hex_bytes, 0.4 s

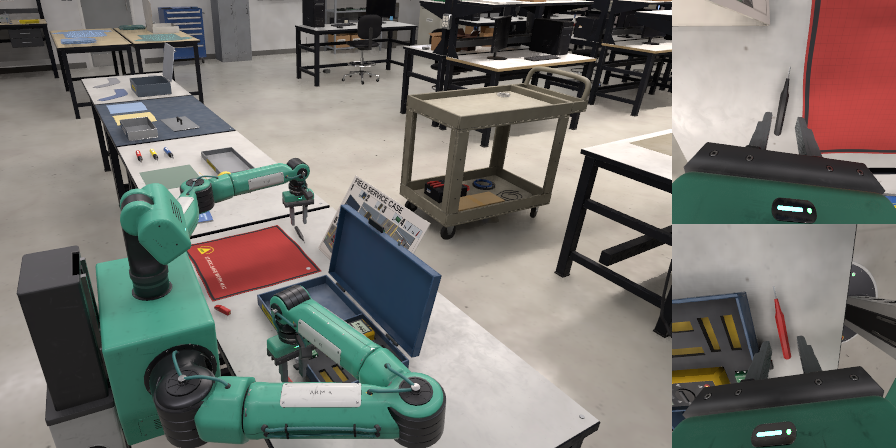R -88 886 909, 0 100 0, -83 0 -56, 38. L -127 878 1701, 0 100 0, -95 0 -32, 35. Base. Camera 942, 1 46 89, 100 -2 0

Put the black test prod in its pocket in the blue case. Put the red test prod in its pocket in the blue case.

7FB7FD8457EF7EA800B4F7EF7F3851800800800A78800800800
